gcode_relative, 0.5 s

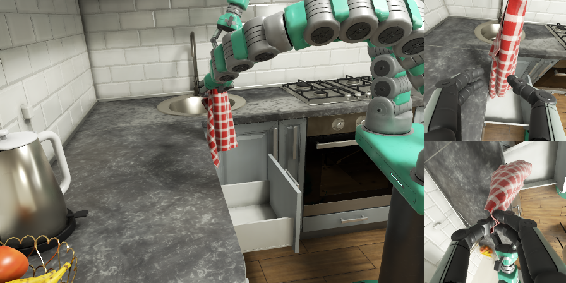R 696 -192 1183, 36 24 -90, -93 2 -37, 0, tips 0 -6 145, 12 5 147, -12 3 147. L 712 -68 1072, 23 -84 -50, -96 -26 0, 40, tips 0 29 145, 12 -28 147, -12 -27 147. Camera 598 1085 1324, 11 -93 -36, -99 -9 -6

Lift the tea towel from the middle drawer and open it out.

T2 G91 G1 X16.7 Y-39.7 Z-9.3 A0.0 B0.0 C0.0 S25.3
T2 M100 (thumb) 0.0 -6.1 -1.0
T2 M100 (index) 0.0 5.9 -1.0
T2 M100 (middle) 0.0 5.2 -1.0
